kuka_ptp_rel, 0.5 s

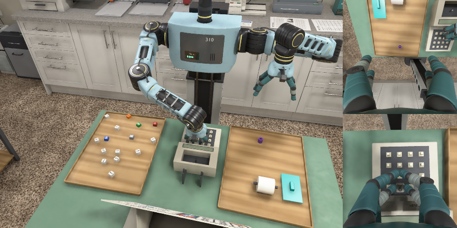R joints 75 2 -89 65 99 -96 -27, 407 40 53, -42 0 -91, 0 100 0, 0, tips 19 -6 130, 19 5 130, -19 15 131, -19 -15 131. L joints 100 77 -68 121 -71 115 -42, 357 314 300, 0 0 -100, 0 -100 0, 112, tips 19 66 131, 19 -66 131, -19 -66 131, -19 66 131. Torso joints 731. Base. Camera 1225 159 909, -73 -20 -66, -24 97 -4

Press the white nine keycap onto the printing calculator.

R: PTP_REL {A1 0.45, A2 0.30, A3 0.43, A4 0.69, A5 0.25, A6 -0.52, A7 0.50}
R: SET_thumb({thumb_x 0.0, thumb_y -3.0, thumb_z 1.4})
R: SET_index({index_x 0.0, index_y 4.8, index_z 2.6})
R: SET_middle({middle_x 0.0, middle_y 4.9, middle_z 1.4})
R: SET_ring({ring_x 0.0, ring_y -5.3, ring_z 1.2})
L: PTP_REL {A1 0.02, A2 0.08, A3 0.03, A4 0.12, A5 0.06, A6 -0.01, A7 0.05}
